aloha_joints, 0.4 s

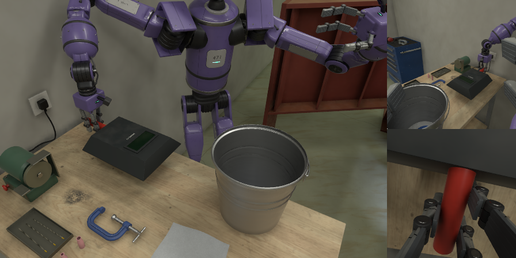R joints 71 133 -98 121 -77 50 -46, 224 -551 122, -1 -1 -100, 71 -71 0, 25. L joints 60 60 6 85 -41 87 -31, 523 199 535, -3 -100 -8, -97 1 23, 128. Torso joints 520. Camera 1252 -380 833, -78 18 -60, 23 97 -1
[1.047, 1.046, 0.099, 1.486, -0.716, 1.516, -0.538, 1.00, 1.240, 2.319, -1.703, 2.120, -1.350, 0.878, -0.810, 0.19, 0.520]

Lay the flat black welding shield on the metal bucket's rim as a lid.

[1.046, 1.046, 0.100, 1.486, -0.715, 1.516, -0.538, 1.00, 1.247, 2.336, -1.695, 2.118, -1.321, 0.889, -0.835, 0.00, 0.520]
